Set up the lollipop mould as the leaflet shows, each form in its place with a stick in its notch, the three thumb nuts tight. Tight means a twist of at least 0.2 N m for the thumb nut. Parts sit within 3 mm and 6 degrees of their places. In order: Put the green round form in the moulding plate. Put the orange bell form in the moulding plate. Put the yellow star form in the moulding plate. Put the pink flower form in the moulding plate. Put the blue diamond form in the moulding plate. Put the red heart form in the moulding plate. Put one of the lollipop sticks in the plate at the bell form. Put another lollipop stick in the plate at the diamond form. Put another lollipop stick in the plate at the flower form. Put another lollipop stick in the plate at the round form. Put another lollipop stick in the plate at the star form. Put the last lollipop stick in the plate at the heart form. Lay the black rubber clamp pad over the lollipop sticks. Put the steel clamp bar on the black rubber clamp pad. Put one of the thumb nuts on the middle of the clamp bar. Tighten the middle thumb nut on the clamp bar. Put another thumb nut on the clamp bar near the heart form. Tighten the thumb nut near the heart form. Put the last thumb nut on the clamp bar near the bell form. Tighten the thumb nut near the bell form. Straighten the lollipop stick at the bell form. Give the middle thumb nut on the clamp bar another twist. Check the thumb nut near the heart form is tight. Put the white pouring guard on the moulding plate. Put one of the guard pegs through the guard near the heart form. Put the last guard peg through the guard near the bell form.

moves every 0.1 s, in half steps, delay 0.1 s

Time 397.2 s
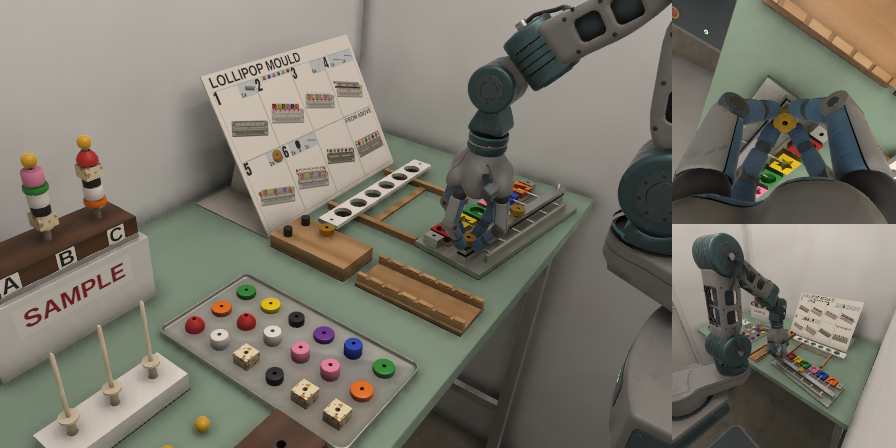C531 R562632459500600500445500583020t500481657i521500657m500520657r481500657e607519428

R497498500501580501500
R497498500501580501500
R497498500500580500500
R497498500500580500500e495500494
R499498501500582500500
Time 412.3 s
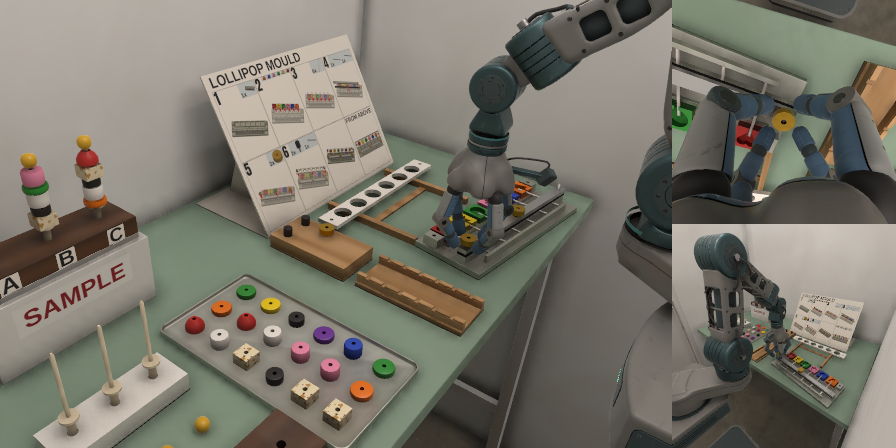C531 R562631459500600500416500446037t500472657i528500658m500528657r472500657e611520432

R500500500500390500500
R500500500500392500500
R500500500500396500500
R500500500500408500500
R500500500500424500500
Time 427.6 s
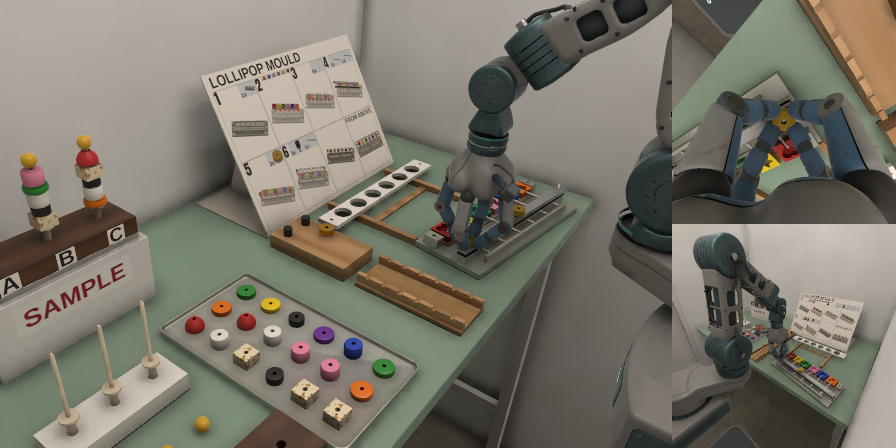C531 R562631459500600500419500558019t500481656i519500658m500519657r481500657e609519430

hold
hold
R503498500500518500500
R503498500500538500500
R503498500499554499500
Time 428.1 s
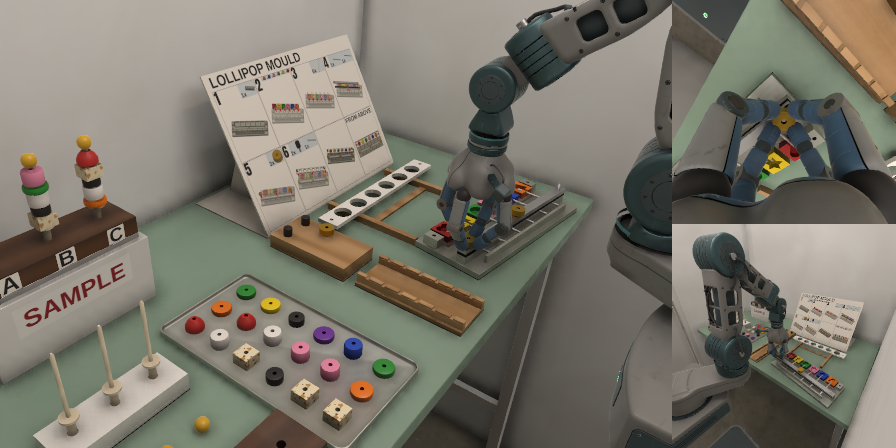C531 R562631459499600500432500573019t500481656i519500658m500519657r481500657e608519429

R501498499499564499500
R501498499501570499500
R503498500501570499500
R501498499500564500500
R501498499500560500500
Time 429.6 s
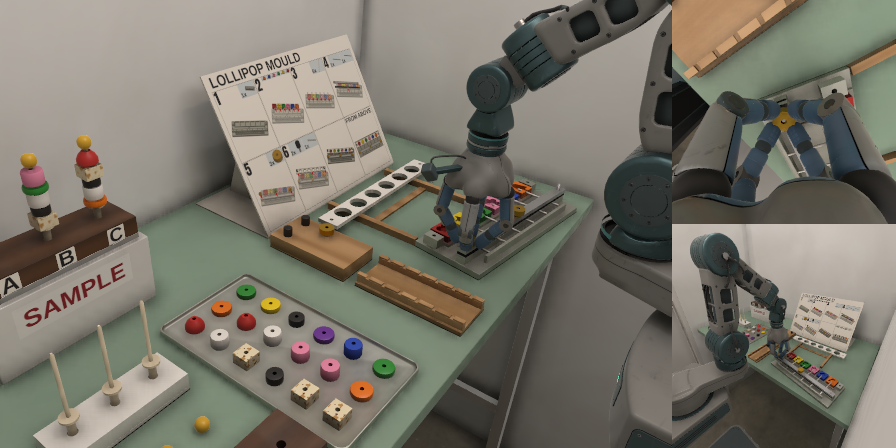C531 R562631459500600500549500587019t500481656i519500658m500519657r481500657e604519424

R501498499500558500500
R501498499500552500500e499502496
R501498499500542500500
R501498499500526500500
R501498499500512500500
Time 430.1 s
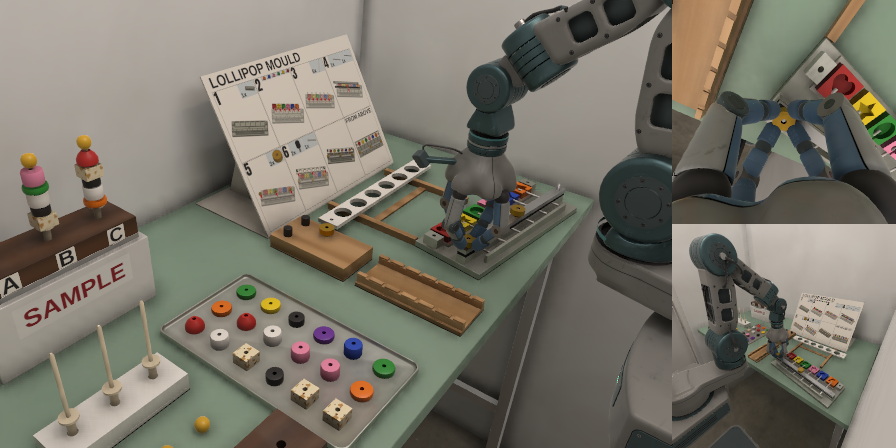C531 R562631459500600500579500561019t500481656i519500658m500519657r481500657e603519422

R501498499500504500500
hold
hold
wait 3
Rt500514493m500476486
hold
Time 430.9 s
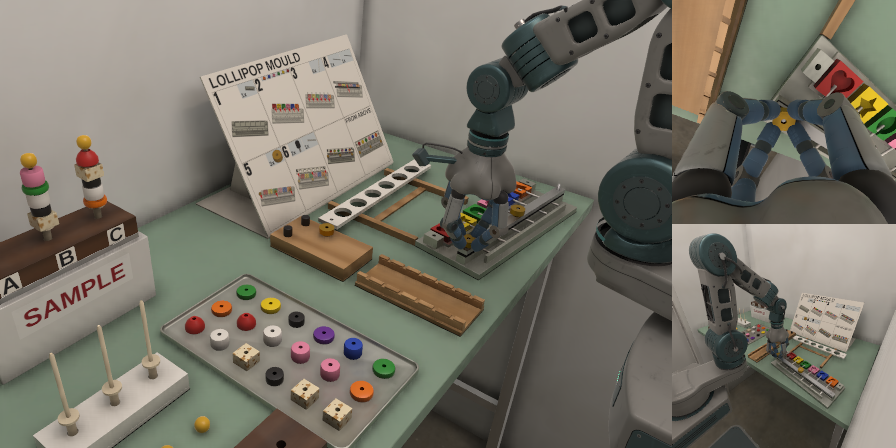C531 R562631459500600500581500558019t500481657i519500658m500519657r481500657e603519422

hold
hold
hold
hold
hold
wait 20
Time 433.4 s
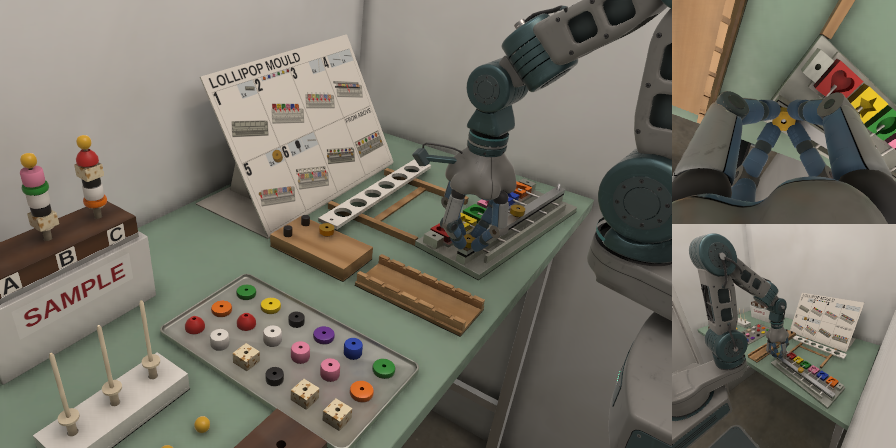C531 R562631459500600500581500558019t500481657i519500658m500519657r481500657e603519422

hold
hold
hold
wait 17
R501498499500518500500
R501498499500536500500i473499484r525499486
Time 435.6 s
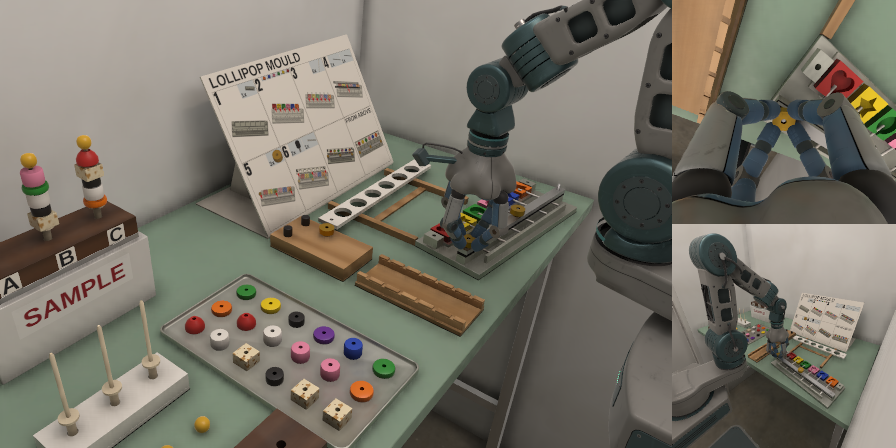C531 R562631459500600500582500557019t500481657i519500658m500519657r481500657e602519422

R501498499500548500500
R501498499499550499500
R501498499499546499500
R501498499500540500500
R501498499500524500500
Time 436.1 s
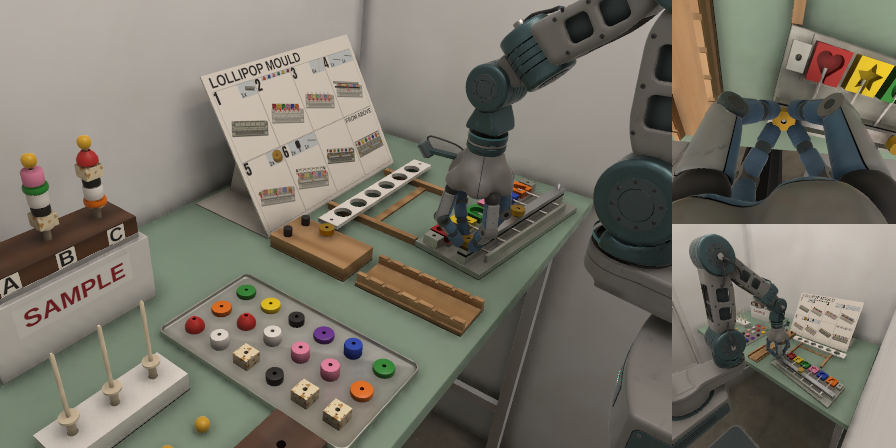C531 R562631459500600500598500518019t500481657i519500658m500519657r481500657e600519420

R501498499500510500500
hold
hold
hold
hold
Ri473499483r525499485
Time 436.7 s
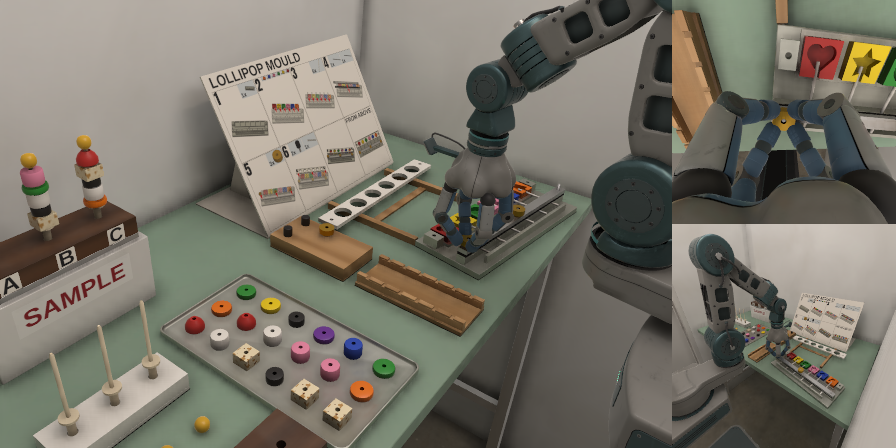C531 R562631459500600500600500509019t500481657i519500658m500519657r481500657e600519420

Ri473499483r525499485
Ri473499483r525499485
Ri473499484r525499486
Ri473499484r525499486
Ri473499484r525499486
Ri473499484r525499486
Ri473499484r525499486
Ri473499484r525499486
Ri473499483r525499485
Ri473499483r525499485
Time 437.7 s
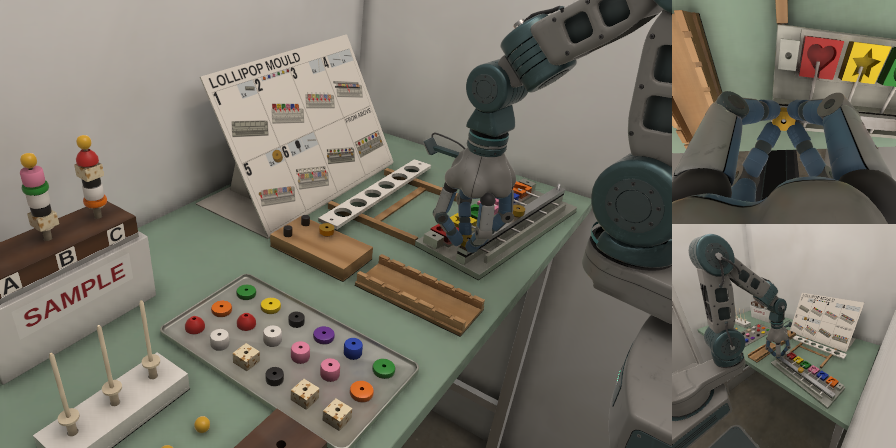C531 R562631459500600500600500509019t500481657i519500658m500519657r481500657e600519420

Ri473499484r525499486
Ri473499484r525499486
Ri473499484r525499486
Ri473499484r525499486
Ri473499484r525499486
Ri473499484r525498486
Ri473498484r525498486
Ri473498484r525498486
Ri473498484r525498486
Ri473498484r525498486
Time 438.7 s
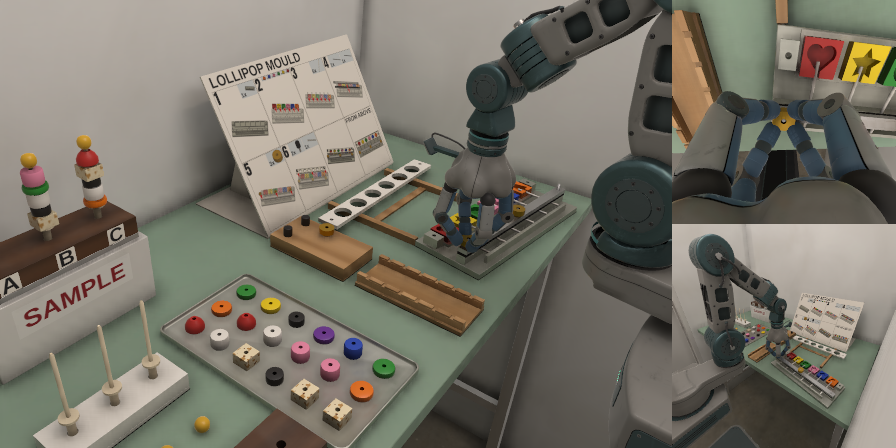C531 R562631459500600500600500509019t500481657i519500658m500519657r481500657e600519420

Ri473498484r525498486
Ri473498484r525498486
Ri473498484r525498486
Ri473498484r525498486
Ri473498484r525498486
Ri473498484r525498486
Ri473498484r525498486
R501498499500506500500i473498484r525498486
R501498499500522500500i473498484r525498486
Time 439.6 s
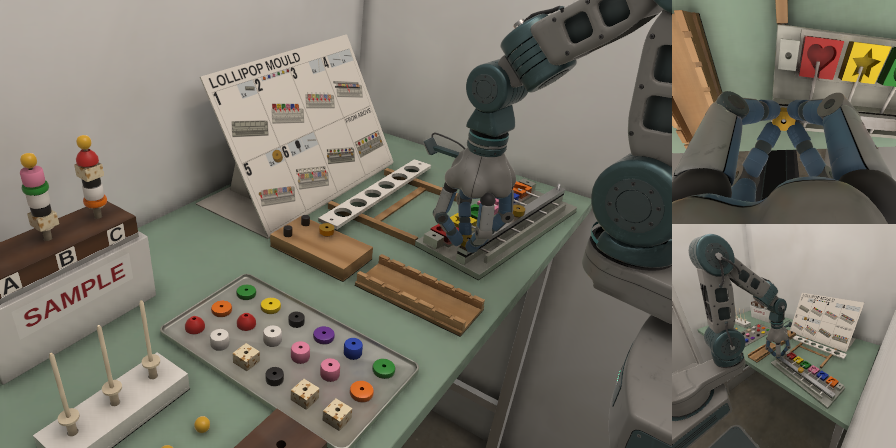C531 R562631459500600500600500509019t500481657i519500658m500519657r481500657e600519420

R501498499500538500500i473498484r525498486
R501498499500548500500i473498484r525498486
R501498499500546500500i473498484r525498486
R501498499500534500500i473498484r525498486
R501498499500520500500i473498484r525498486
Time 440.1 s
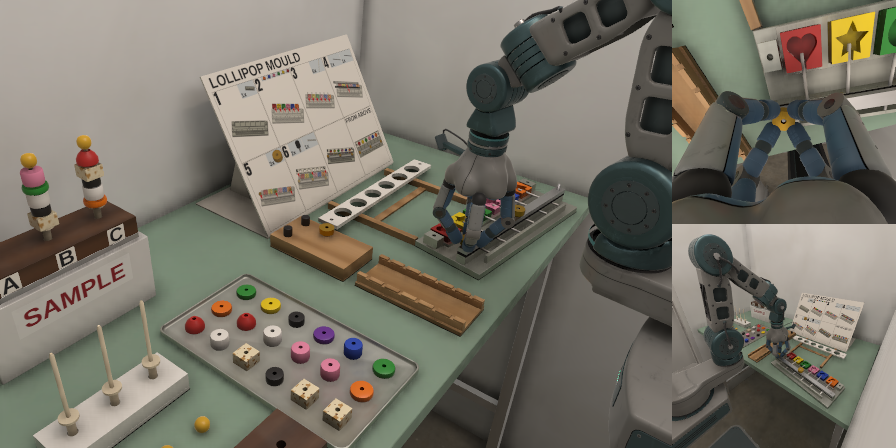C531 R562631459500600500597500476019t500481657i519500658m500519657r481500657e599519418

Ri473498484r525498486
R501498499499502499500i473498484r525498486
Ri473498484r525498486
Ri473498484r525498486
Rt500508496i483499491m500485492r516499492
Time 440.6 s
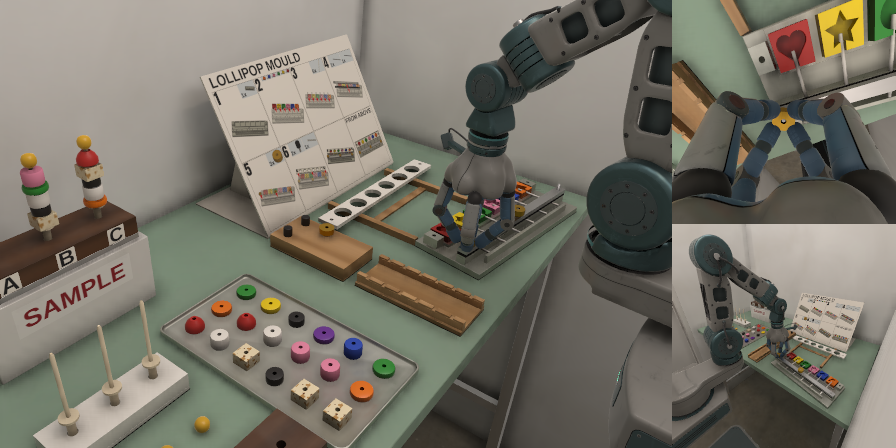C531 R562631459500600500594500467019t500481657i519500658m500519657r481500657e598519418

Rt500501500i497500499m500497499r503500499
Rt500498500i502500500m500502500r498500500
Rt500497500i504500500m500504500r496500500
Rt500494499i508500499m500507499r493500499
Rt500493500i509500499m500507500r493500500
Ri505500499r495500500
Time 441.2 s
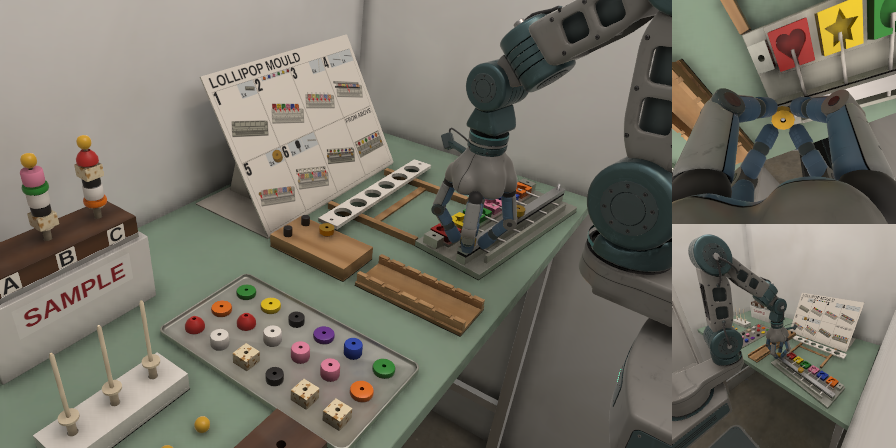C531 R563631459500600500594500467033t500474657i526500657m500525656r474500657e598519418

Rt500498501i502500500
Rm500501501
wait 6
R500500500500482500500
R500500500500460500500
R500500500501444501500
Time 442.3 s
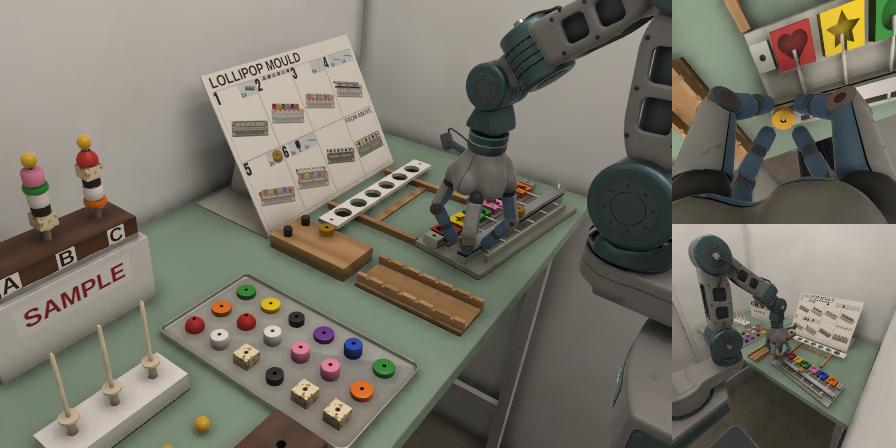C531 R562631459500600500597500476037t500472658i529500657m500528658r472500657e599519418

R500500500501436501500
R500500500500434500500e513500515
R500500500499438499500
R501500501500456500500
R500500500500476500500
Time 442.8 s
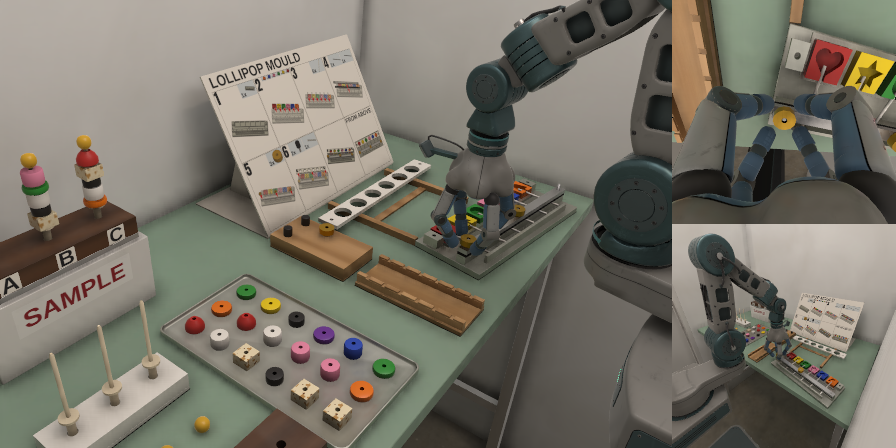C531 R562631459500600500595500532037t500472658i529500657m500528658r472500657e601519421

hold
hold
hold
Rt500505500i495500500m500495500r505500500
hold
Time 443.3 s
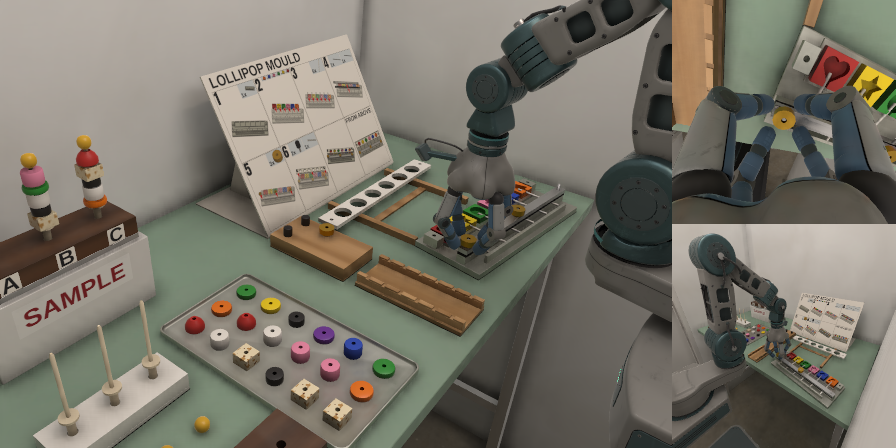C531 R562631459500600500593500538036t500473658i528500657m500527658r473500657e601519421

Rt500505500i495500500m500494500r505500500
Rt500506500i495500500m500494500r505500500
Rt500505500i495500500m500494500r505500500
Rt500506500i495500500m500494500r505500500
Rt500500499i500500499m500499500r505500500
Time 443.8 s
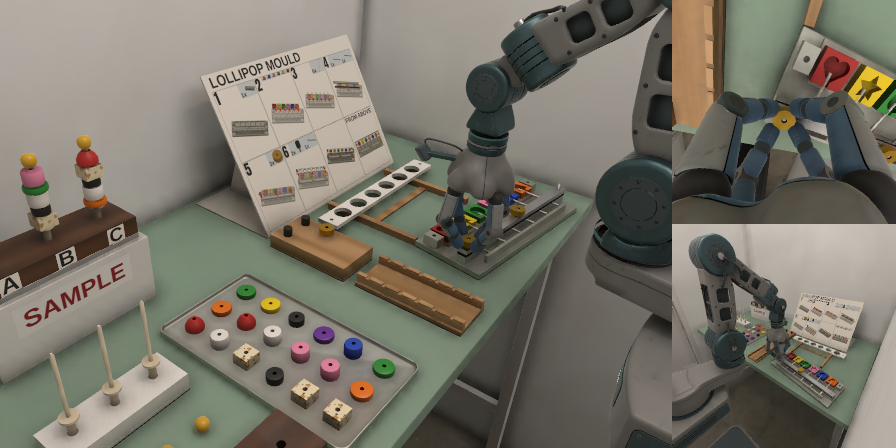C531 R562631459500600500593500538022t500479658i522500658m500520658r479500658e601519421

Rt500506497i493500497m500492496r506500497
Rt500513493i481500490m500480489r517500490
Rt500517491i476500487m500476486r521500487
Rt500516492
R500500500500502500500i478500488r520500489
R500498500500512500500
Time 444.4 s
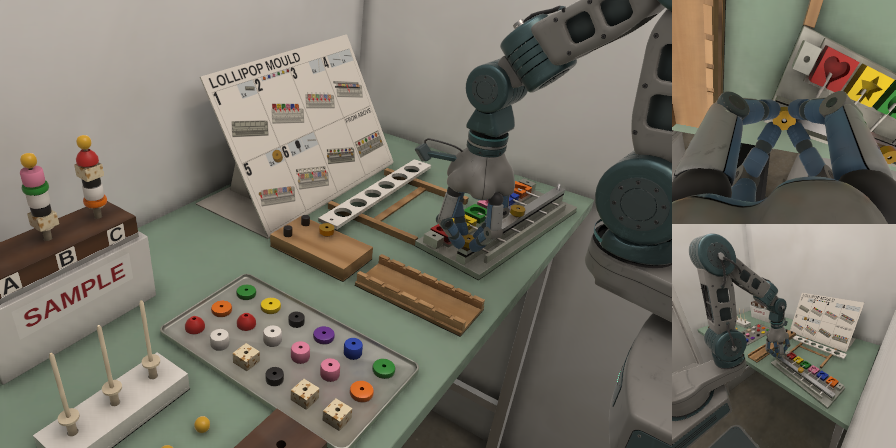C531 R562631459500600500593500538019t500481657i520500657m500519657r482500657e601519421

R500498500500526500500
R500500500500532500500
R500500500500532500500
R500498500500532500500
R500500500500530500500
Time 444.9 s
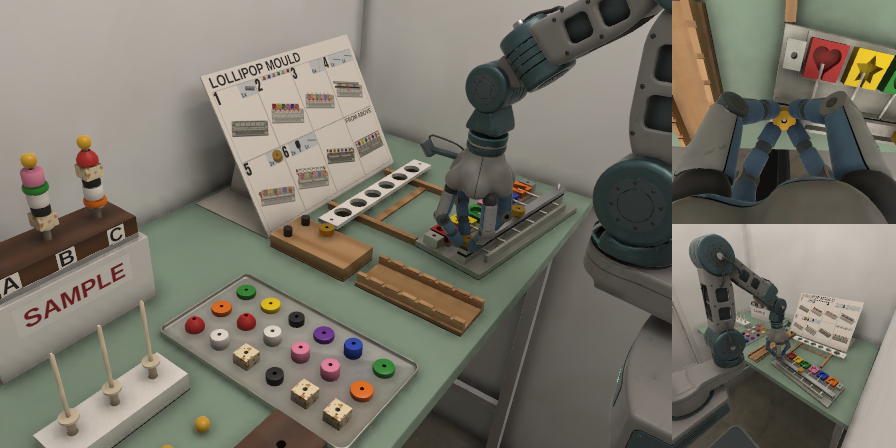C531 R562631459500600500599500512019t500481657i520500657m500519657r482500657e600519420

R500500500500522500500
R500500500500512500500t500516492i477500487m500476486r521500488
Rt500518491i474500485m500473484r524500486
Rt500520489i471500483m500470481r527500483
Rt500521489i470500482m500469480r528500482
hold
R500498500500502500500
R500498500500512500500
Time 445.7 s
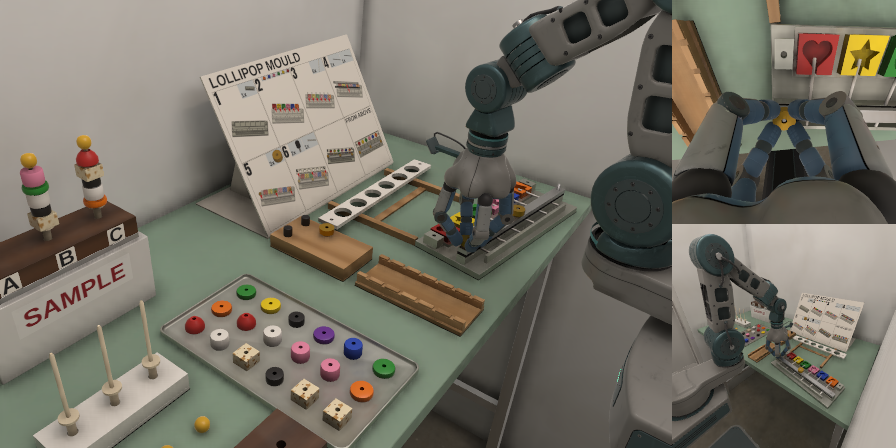C531 R562632459500600500600500501019t500481657i520500657m500518657r482500657e599519420

R500500500500522500500
R500498500501528501500
R500498500501526501500
R500498500500518500500
hold
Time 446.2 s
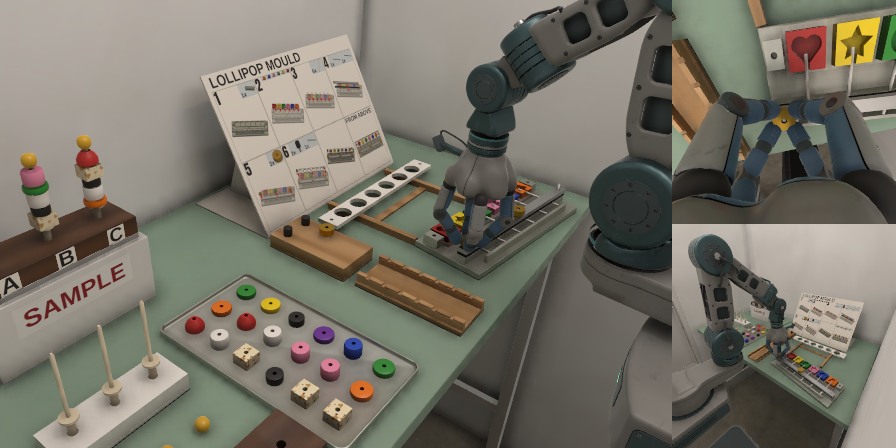C531 R562632459500600500598500482019t500481657i520500657m500518657r482500657e599519418

hold
Rt500516492i477500487m501476486r522500487
Rt500505497i492500496m500491496r508500496
Rt500499500i501500500m500501500r499500500
Rt500497500i503500500m500503500r497500500
Rt500495500i505500500m500505500r495500500
Rt500493500i508500500m500509499r492500500
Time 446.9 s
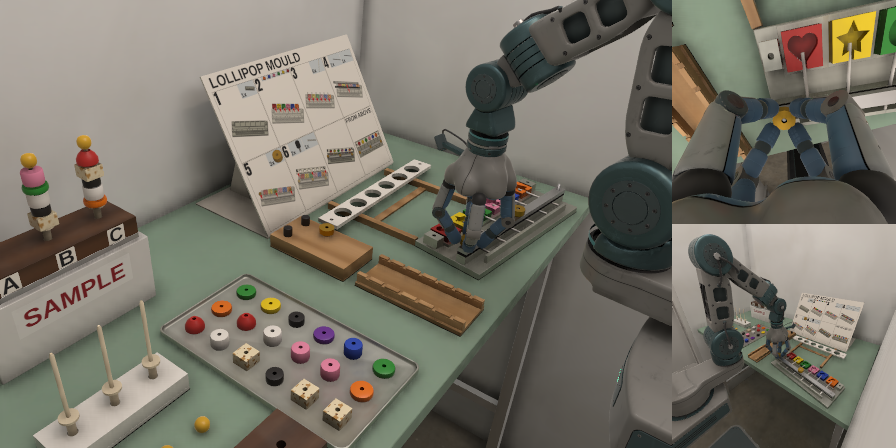C531 R562631459500600500598500480026t500477657i523500657m500522658r479500657e599519418

Ri505500500m500507499
Rt500497500m500504500
hold
hold
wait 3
R501500501500482500500
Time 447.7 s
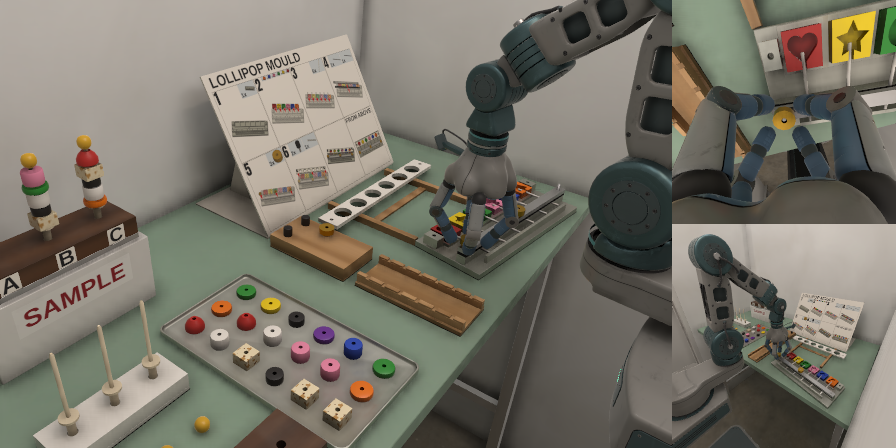C531 R562631459500600500598500480037t500472657i528500657m500528658r472500657e599519418

R501500501500462500500
R500500500500444500500
R499500499500434500500
R500500500500422500500
R500500500500414500500e519500518
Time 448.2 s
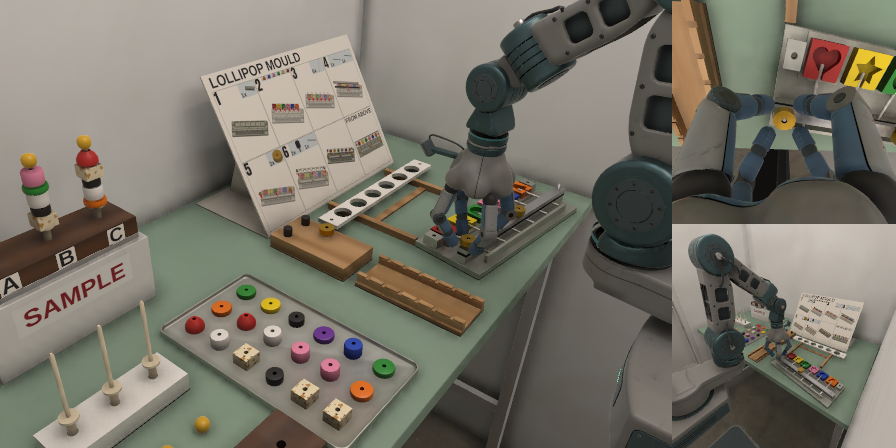C531 R562631459500600500594500533037t500472657i528500657m500528658r472500657e601519420

R500500500500420500500
R501500501499434501500
R500500500499458501500
R500500500500480500500
hold
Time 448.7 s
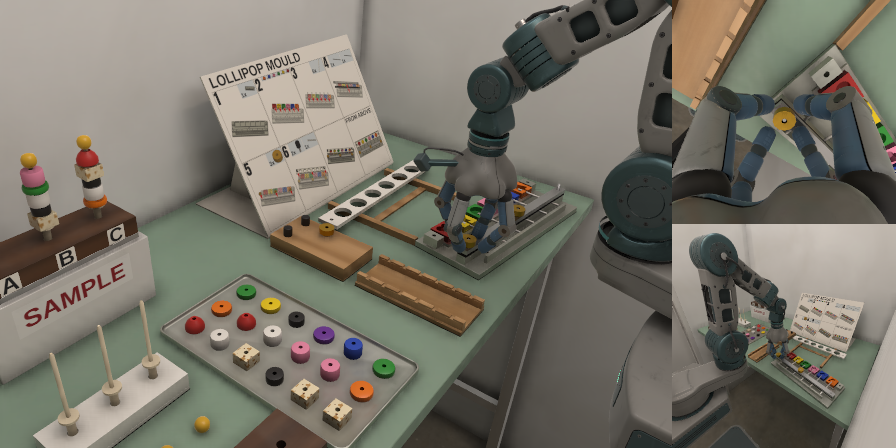C531 R562631459500600500567500575037t500472657i528500657m500528658r472500657e604519423

hold
Rt500504500i496500500m500495500r504500500
hold
Rt500505500i496500500m500495500r504500500
Rt500505500i495500500m500495500r504500500
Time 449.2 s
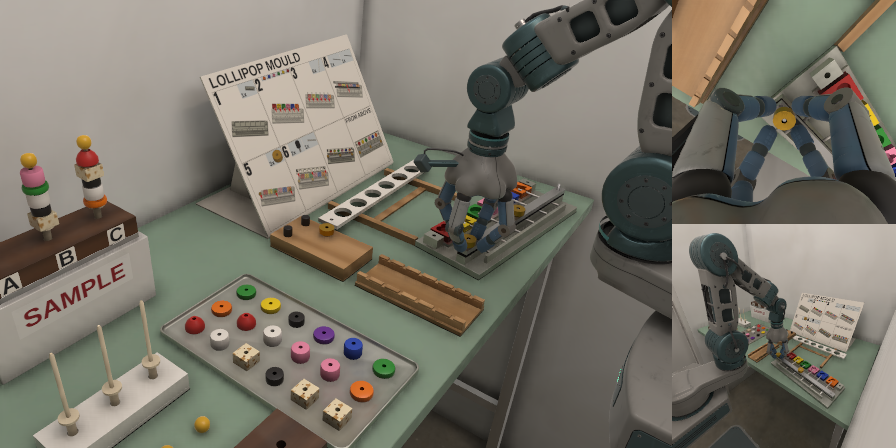C531 R562631459500600500566500575030t500475657i525500657m500524658r475500657e604519423

Rt500505500m500495500r504500500
Rt500505500i495500500m500495500r504500500
Rt500499500i501500500m500499500r504500500
Rr505500500
Rt500505498i494500497m500493497r504500498
Rt500513495i482500492m500481491r515500492
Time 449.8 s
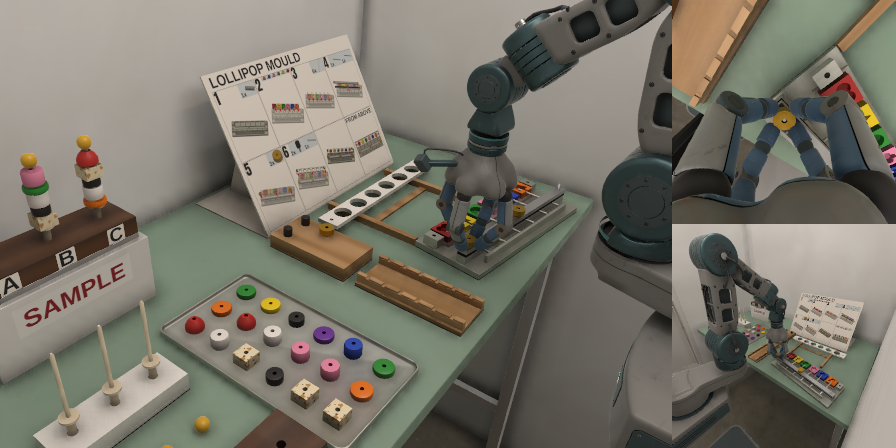C531 R562631459500600500567500575023t500478658i522500657m500521658r480500658e604519423

Rt500517492i475500488m500475487r521500488
Ri477500488m500476487r521500488
Rt500517491i475500486m500474485r523500486
R500500500500502500500t500520489i471500483m500470481r527500483
R500500500500516500500t500521489i470500482m500469480r529500482
R500498500500534500500r528500482
